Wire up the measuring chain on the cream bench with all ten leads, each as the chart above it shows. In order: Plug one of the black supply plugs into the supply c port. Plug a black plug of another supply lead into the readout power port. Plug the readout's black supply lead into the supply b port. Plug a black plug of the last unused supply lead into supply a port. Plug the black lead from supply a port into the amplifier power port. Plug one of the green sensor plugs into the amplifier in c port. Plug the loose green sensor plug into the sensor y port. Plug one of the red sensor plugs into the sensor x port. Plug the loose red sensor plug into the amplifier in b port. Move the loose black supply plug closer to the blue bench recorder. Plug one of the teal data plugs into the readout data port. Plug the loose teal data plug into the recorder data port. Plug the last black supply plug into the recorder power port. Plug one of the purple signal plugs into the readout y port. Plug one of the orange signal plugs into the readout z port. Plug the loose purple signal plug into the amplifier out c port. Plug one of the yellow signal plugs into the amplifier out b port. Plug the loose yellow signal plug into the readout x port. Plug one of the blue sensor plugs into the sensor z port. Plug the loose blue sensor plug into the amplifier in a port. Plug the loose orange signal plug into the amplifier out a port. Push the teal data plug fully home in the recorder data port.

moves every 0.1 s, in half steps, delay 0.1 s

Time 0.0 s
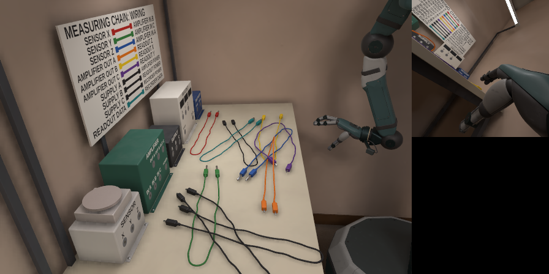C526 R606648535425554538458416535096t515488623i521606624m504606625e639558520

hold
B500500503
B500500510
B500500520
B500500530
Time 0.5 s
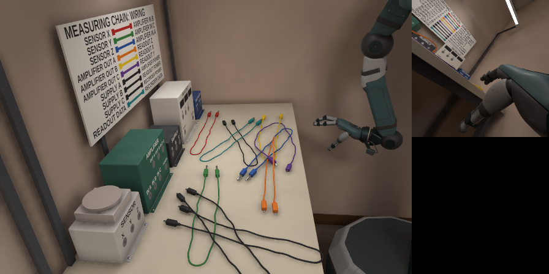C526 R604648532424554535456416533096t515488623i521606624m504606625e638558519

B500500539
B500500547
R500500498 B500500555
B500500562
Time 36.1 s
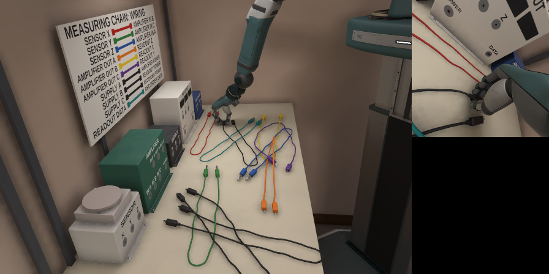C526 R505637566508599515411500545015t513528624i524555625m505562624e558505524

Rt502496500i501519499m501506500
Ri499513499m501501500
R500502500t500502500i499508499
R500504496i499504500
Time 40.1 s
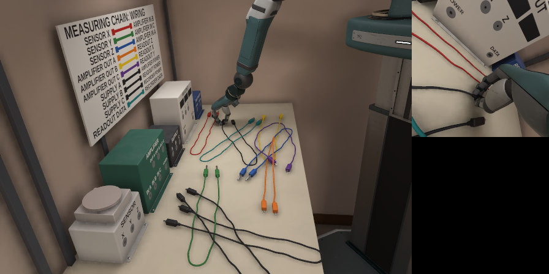C526 R505637565508598516410500544004t506537622i523552625m510560625e557505523

Rt513536482i497484492m495480490
hold
hold
Rt514535483i498484492
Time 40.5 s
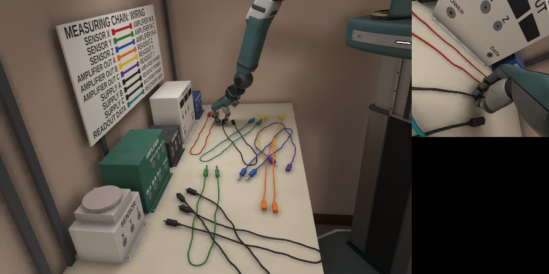C526 R505637565508598516410500544003t504538622i521552624m509560626e557505523

Rt514528488i499488494m497483492
Rt512508497i500504499m497496496
Rt508487502i500519502m497508498
Rt508482502i502521501m498511499
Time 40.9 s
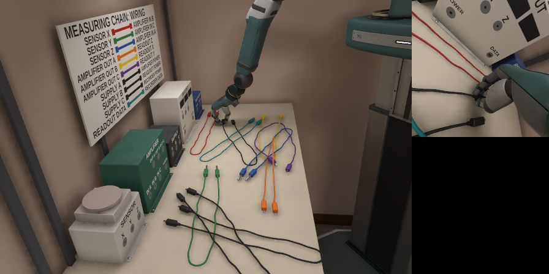C526 R505637565508598516410500544009t510536622i523558624m507563625e557505523

Rt507481502i501518501m499512500
Rt504490501i501514500m500506500
Rt502497500i500509500m500501500
Rt500501500
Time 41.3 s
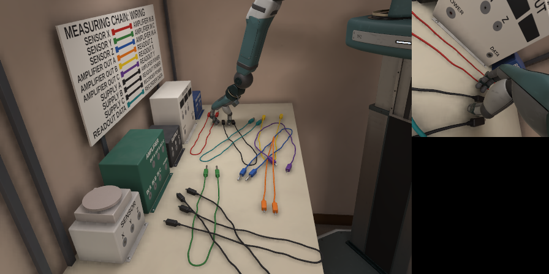C526 R505637565508598516410500544041t516520624i524577625m507574625e557505523

hold
Ri500501500
Ri500499501
Ri500498501
Ri500497501
R502492502
R504480502i501496500
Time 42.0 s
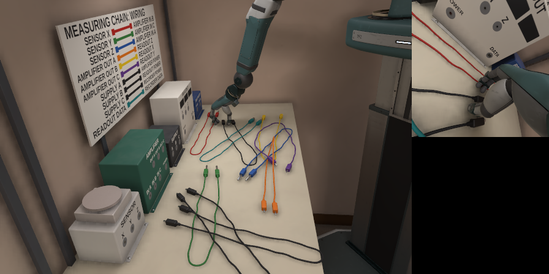C526 R505636565508598516410500544039t516521624i524575626m507573625e557504523

R502468502i500497500
R502466500
R500474500
hold
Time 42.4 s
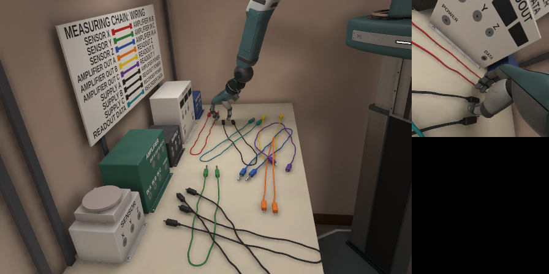C526 R505630565508598516410500544037t516521624i524573626m507573625e558498523

hold
R501510508500502500500t500502500i500498499m500498500
R500518514t500503500i500497500
R498526514500502500500t500512498i499493499m500495499
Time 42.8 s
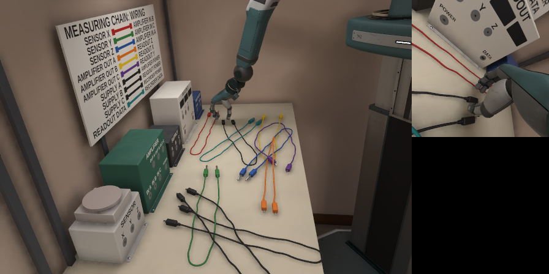C526 R505632566508598516411500545034t516522624i524571625m507571625e558500524

R499530512500502500500t500504500i500498500m500498500
R501528506t500498500i500502500m500500501
R500520502m500502501
R500512500
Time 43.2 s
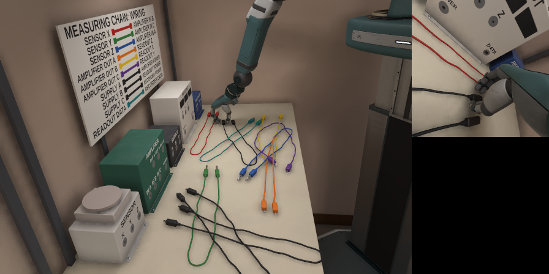C526 R505637568508598515411500546030t515524624i523568625m507570625e558506524

hold
Ri501503501
Rt500504501i501498501m500494500
Ri501498501
Rt500504500i501497500m500494499
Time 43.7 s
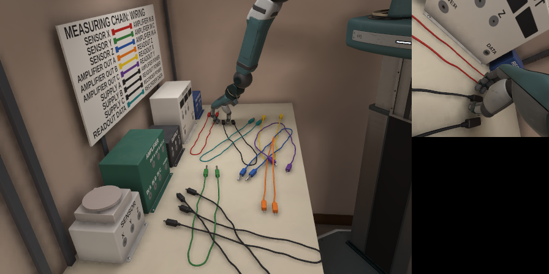C526 R505637568507598516411499546027t515525624i523567625m507568626e558506524

Rt500506500i500496500m500494500
Ri500495500m500495500
Rt500505500m500495500
Rt499500500i500495500m500499500
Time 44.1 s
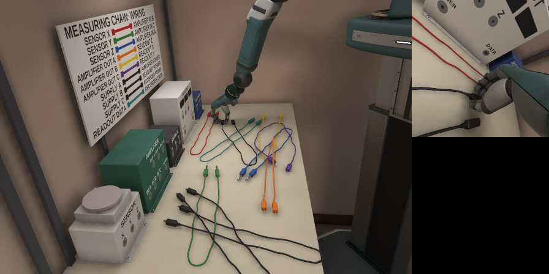C526 R504637568507598516411499546018t516530625i523564626m507561626e558506524

Ri500494500
Ri500494500
Ri500493499
Ri500493499
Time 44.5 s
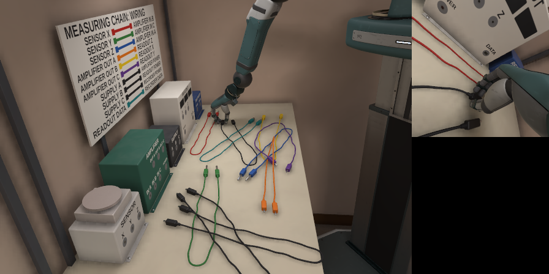C526 R504637568507598516411499546016t515529625i524560626m507561626e558506524

Ri500493499
Ri500495500
Rt501504499i500499500m500498499
Rt502518494i498494497m499492496
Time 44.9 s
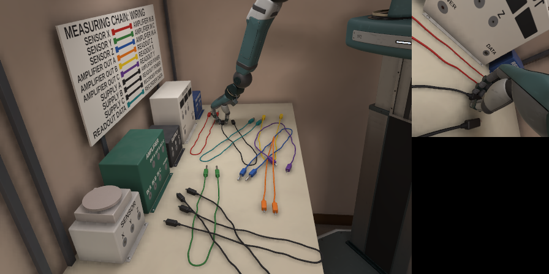C526 R504637568507598516411499546014t514529625i524554626m507561626e558506524

Rt504531488i497488494m499486493
Rt505538482i496482491m499483491
Rt504536483i496481491
hold
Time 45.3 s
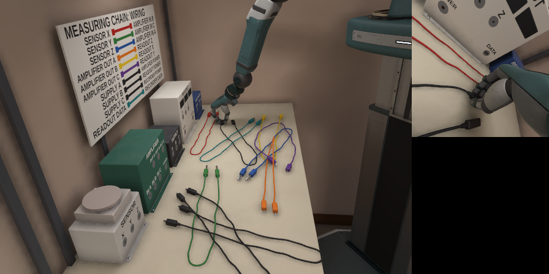C526 R504637568507598516411499546008t515534624i523555625m509558624e558506524

Ri496480490m496484492
Rt505535483
R500500500500500500500
hold
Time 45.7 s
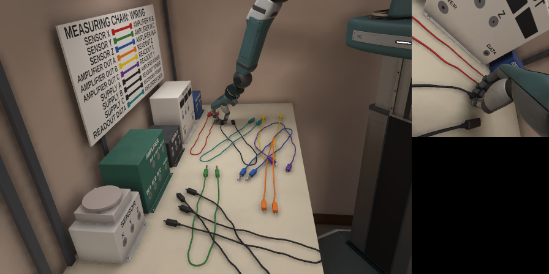C526 R504637568507598516411499546008t514534624i523555625m507558624e558506524

hold
hold
hold
Rt503524490i498487494m499490495
Rt501506498i500497499m500497499
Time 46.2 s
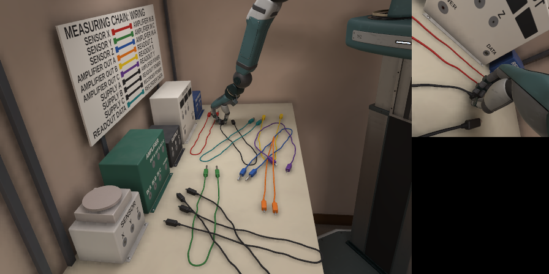C526 R504637568507598516411499546008t514533624i523555625m506558624e558506524

Rt500499500i500502500m500501500
Rt500497500i499504500m500504500
Rt500495500i500508500m500507500
Rt501491500i500515500m500512500
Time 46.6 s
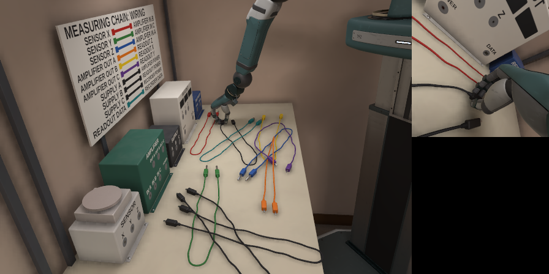C526 R504637568507598516411499546014t514530624i523558625m506561624e558506524

Rt501494500i500512500m500508500
Ri500509500m500503501
Ri500502500
Ri500499500
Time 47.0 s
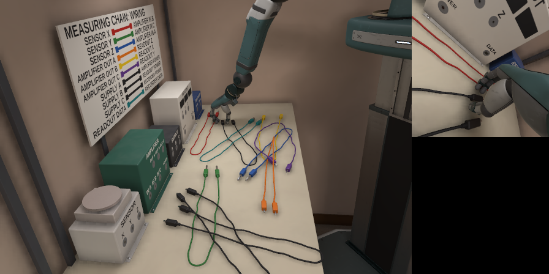C526 R504637568507598516411499546032t515524624i524571625m507570625e558506524

R500502498t500501500
R499504494i500498500
R501508490500498498500t500504500i500496500m500495500
Rt500504500
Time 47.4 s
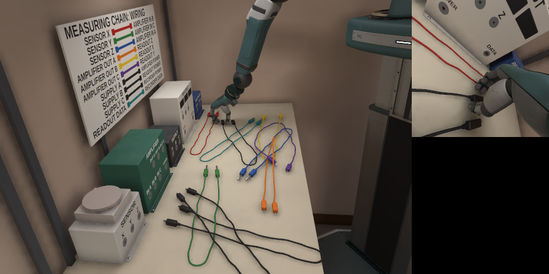C526 R504637567507598516411499546029t515525624i523569625m507568626e558506524

Rt500504500i501496500m500494499
Rt500504500i501496500m500494499
Rm500495500
Rt500504500i500496500m500496500
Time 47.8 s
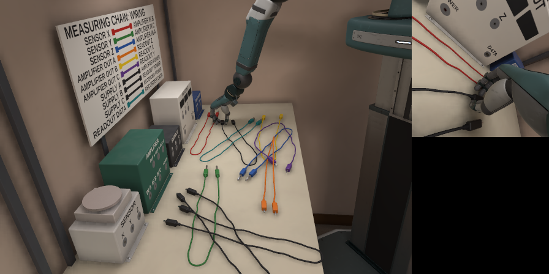C526 R504637567507598516411499545019t515529624i524566625m507561625e558506524

Rt500499500i500496500m500501500
Ri500495500m500501500
Rt500501500i500499500m500499500
Rt502517496i499493498m499491497
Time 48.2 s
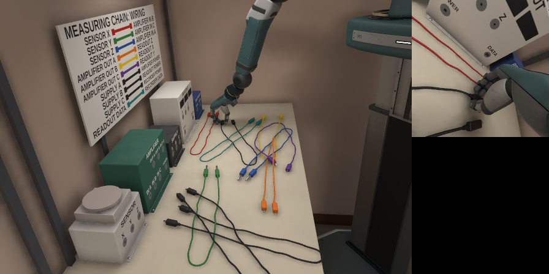C526 R504637567507598516411499545019t515529624i524564626m507561625e558506524

Rt503530488i498487495m499485493
Rt504534483i497482493m499483491
Rt503530485i498486494m499483490
Rt502530485i498485494m498481490
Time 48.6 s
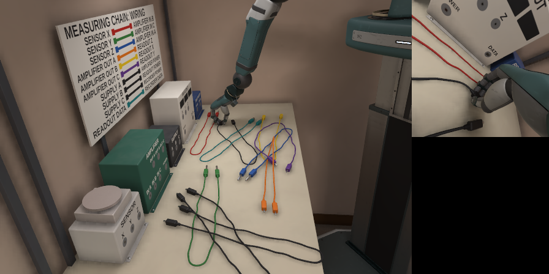C526 R504637567507598516411499545008t517537623i523560624m509558625e558506524

hold
hold
hold
R500500500500500500500
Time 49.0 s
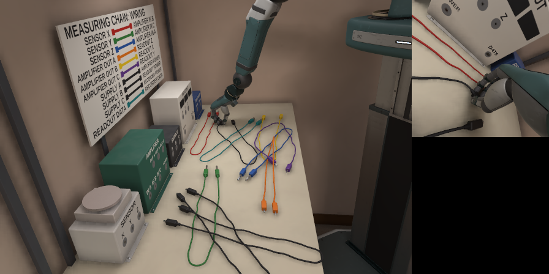C526 R504637567507598516411499545007t517536623i523560624m503557624e558506524

hold
hold
Rt501531484m502484491
Rt500525489i499488496m502486493
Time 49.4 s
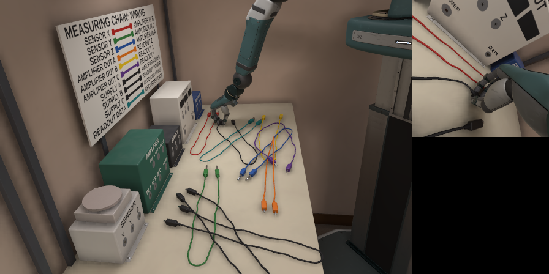C526 R504637567507598516411499545007t517536623i523560624m505557624e558506524

Rt499510497i500495499m500494498
Rt499499500i500501500m496500500
Rt500497500i499503500m499502500
Rt500496500i499505500m499504500
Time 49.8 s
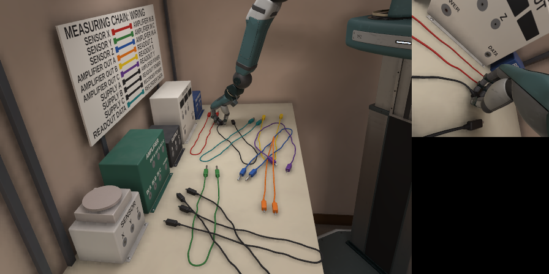C526 R504637567507598516411499545012t517533624i523562624m503559625e558506524

Rt499492500i500509501m500509500
Rt499492500i501511501m501508500
Rt499495501i502511501m502505500
Ri502509501
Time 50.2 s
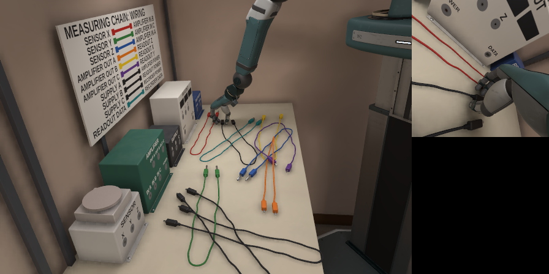C526 R504637567507598516411499545029t516525624i523571625m504567625e558506524

R502504504m502501500
R507506505500502498500t500506500i501500501m502496500
R507508505i500497500
R504508504t500505500i499495500m500496500
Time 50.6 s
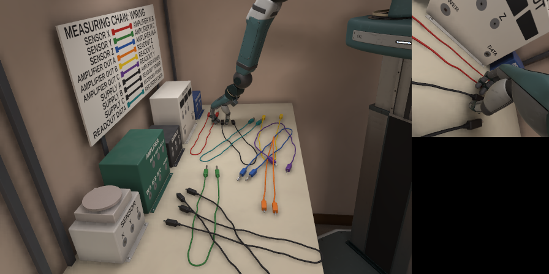C526 R504637567507598516411499546025t516529624i525574625m507565625e558506524

Rt499504500i499494500m500495500
Rt499504500
Rt500504500i500494500m500495500
Rt500499500i500494500m500501500
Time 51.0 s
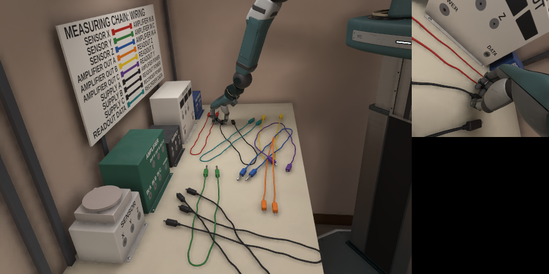C526 R504637567507598516411499546018t515532625i524571626m507561626e558506524

Ri500493500
Ri500493499
Ri499492499
Ri499492500
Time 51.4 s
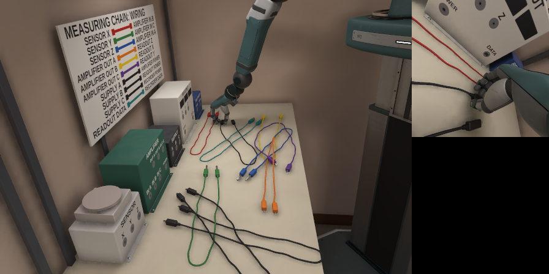C526 R504637567507598516411499546018t515531625i524565626m507563625e558506524

Ri500494500
Ri500493500
Ri500492499
Ri500492499
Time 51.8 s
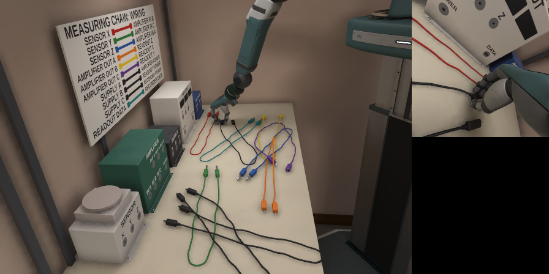C526 R504637568507598516411499546015t515531625i524559626m507563625e558506524

Ri500492499
Rt501514496i498494498m499494498
Rt503528489i497489494m499488494
Rt505538481i495482490m499483491
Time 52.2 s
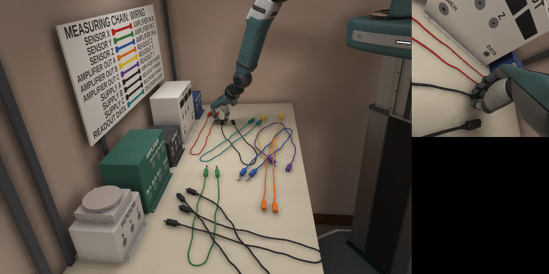C526 R504637567507599516411499546010t515533624i524555626m506561625e558506524

Rm499484492
Rt505534483
Rt505534483
Rm499484492
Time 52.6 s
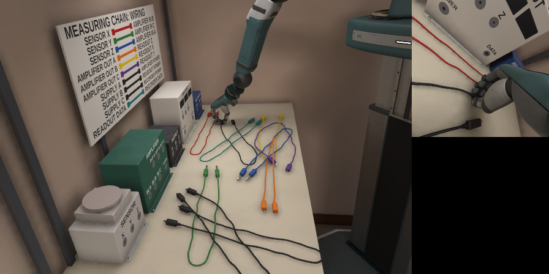C526 R504637568507599516411499546005t514536623i526553624m506560624e558506524

Rt506534483i493483493m499483492
R500500500500500500500
hold
Rt507536482m499481491
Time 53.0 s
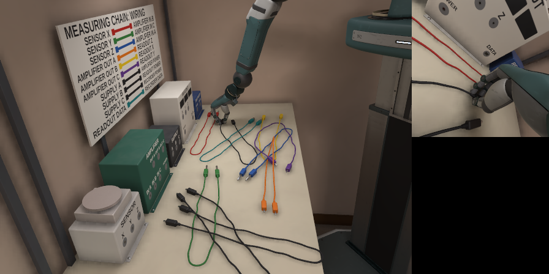C526 R504637568507599516411499546005t512536623i528551625m506560625e558506524

hold
hold
R500500500
hold
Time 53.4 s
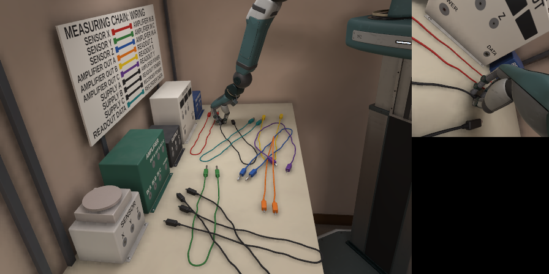C526 R504637567507599516411499546005t512535624i528551625m500558624e558506524

hold
hold
hold
Rm505483492
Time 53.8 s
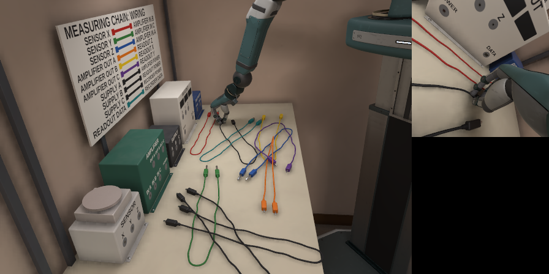C526 R504636567507599516411499546002t513536623i527549624m500558624e558505524

Rt505523490i495494497m505489495
Rt503502498i498509501m505501498
Rt502487501i499521502m503510500
Rt501483502i500517501m501511500
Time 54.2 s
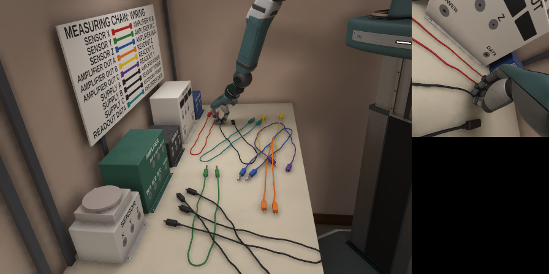C526 R504637567507599516411499546011t515535623i525558625m505563624e558506524

Rt501485502i499516500m502510501
Rt500494500i499508499m502504500
Rt500500499i499503500m501500500
Rt500502500i499499500
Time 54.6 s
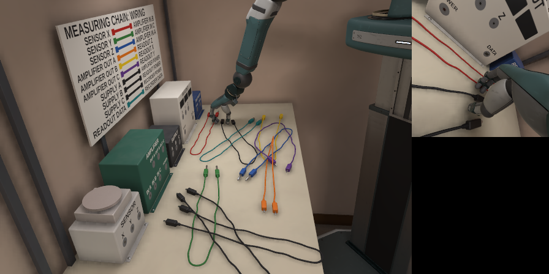C526 R504637567507599516411499546034t515523624i524572625m507571625e558506524

Rt500501500
hold
Ri500499500
hold
R500498500
R502488500500500498500
R504478500
R504468502
